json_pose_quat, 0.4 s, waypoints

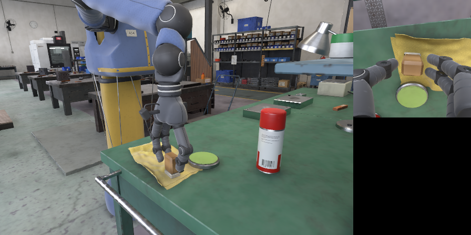R 997 -471 901, 0 0 -100, -99 16 0, 55, tips 0 -39 176, 15 39 178, -15 38 178. Camera 1411 -822 1175, -72 64 -28, 67 74 -3
{"arm": {"position": [0.997, -0.471, 0.901], "rotation": [0.000, 0.647, -0.763, -0.001], "gripper": 0.055, "thumb": [0.000, -0.039, 0.176], "index": [0.015, 0.039, 0.178], "middle": [-0.015, 0.038, 0.178]}}

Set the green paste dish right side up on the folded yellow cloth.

{"arm": {"position": [0.997, -0.457, 0.955], "rotation": [-0.001, 0.637, -0.771, 0.000], "gripper": 0.115, "thumb": [0.000, -0.073, 0.176], "index": [0.015, 0.071, 0.178], "middle": [-0.015, 0.071, 0.178]}}
